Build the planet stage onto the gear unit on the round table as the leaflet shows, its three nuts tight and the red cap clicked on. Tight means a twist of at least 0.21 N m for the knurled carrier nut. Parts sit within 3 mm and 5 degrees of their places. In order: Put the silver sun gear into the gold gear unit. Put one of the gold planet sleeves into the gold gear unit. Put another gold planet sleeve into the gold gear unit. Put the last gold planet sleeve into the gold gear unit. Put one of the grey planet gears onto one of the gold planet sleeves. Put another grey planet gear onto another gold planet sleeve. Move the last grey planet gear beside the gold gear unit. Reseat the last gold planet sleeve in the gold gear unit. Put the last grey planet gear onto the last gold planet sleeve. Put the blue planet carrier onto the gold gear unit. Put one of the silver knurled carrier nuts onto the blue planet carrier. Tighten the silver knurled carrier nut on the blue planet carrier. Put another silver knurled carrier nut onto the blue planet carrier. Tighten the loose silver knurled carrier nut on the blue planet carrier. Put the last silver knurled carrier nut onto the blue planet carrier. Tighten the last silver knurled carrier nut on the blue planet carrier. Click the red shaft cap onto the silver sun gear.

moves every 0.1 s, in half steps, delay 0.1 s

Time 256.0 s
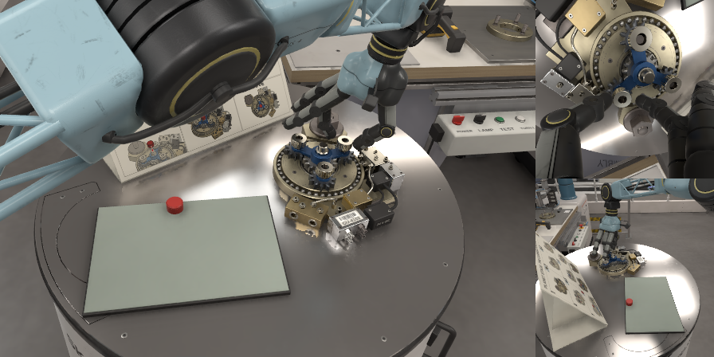C542 R542630424483598504404482521034t500470675i530608670m500527677r470607670e483540332

R498506501497408499500e511566519
R500508500497418499500i500507495m500501501e511562512
R500506500499450498500i500507494
hold
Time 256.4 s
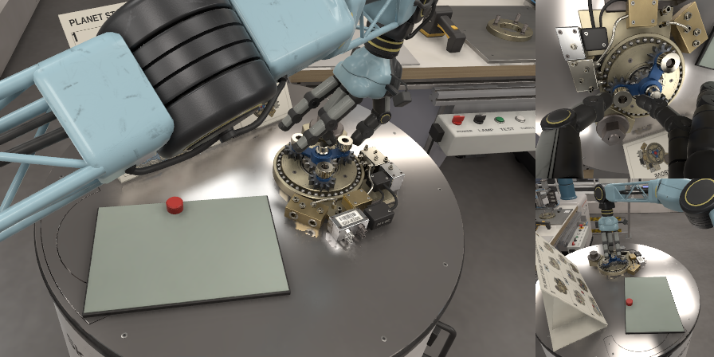C542 R542631424484598493410482460035t500470675i530614666m500528677r470617663e485552336

hold
Ri500505496
Rt500502500i500510492m500498500r500507494
R499502498498504501500t500504500m500496500
